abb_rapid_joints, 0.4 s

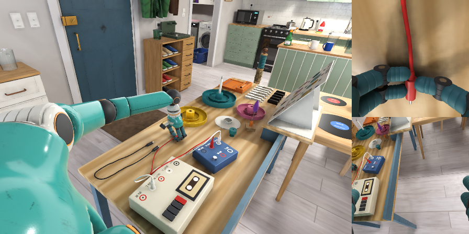R joints 69 76 -17 124 98 -70 124, 432 -138 433, 51 62 -59, 64 -74 -22, 126, tips 0 -75 146, 12 74 147, -12 74 147. L joints 20 66 -1 66 63 -81 -82, 404 649 2, 13 6 -99, -41 91 0, 5, tips 0 13 129, 12 -8 130, -12 -11 131. Torso joints 482. Base. Camera 180 -108 607, 24 82 -52, 97 -25 4
T_ROB_R: MoveAbsJ [69.2,76.4,-17.4,124.5,97.6,-69.8,124.1], vmax, fine, tool0;
T_ROB_R: g_MoveTo 126.1;
T_ROB_R: Set_thumb [0.0,-74.9,145.6];
T_ROB_R: Set_index [11.5,73.6,146.7];
T_ROB_R: Set_middle [-11.5,73.6,146.7];
T_ROB_L: MoveAbsJ [19.7,65.5,-0.9,65.7,62.9,-81.4,-81.7], vmax, fine, tool0;
T_ROB_L: g_MoveTo 5.1;
T_ROB_L: Set_thumb [0.0,12.9,129.3];
T_ROB_L: Set_index [11.5,-8.0,130.0];
T_ROB_L: Set_middle [-11.5,-10.6,130.7];
Set_torso [481.7];
Set_base [0.0,0.0,0.0];

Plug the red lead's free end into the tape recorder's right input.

T_ROB_L: MoveAbsJ [19.5,66.5,-0.4,66.9,63.5,-82.6,-81.1], vmax, fine, tool0;
T_ROB_L: g_MoveTo 0.0;
T_ROB_L: Set_thumb [0.0,-2.1,119.0];
T_ROB_L: Set_index [11.5,3.1,123.5];
T_ROB_L: Set_middle [-11.5,3.2,123.4];
Set_base [-0.1,-0.1,0.0];
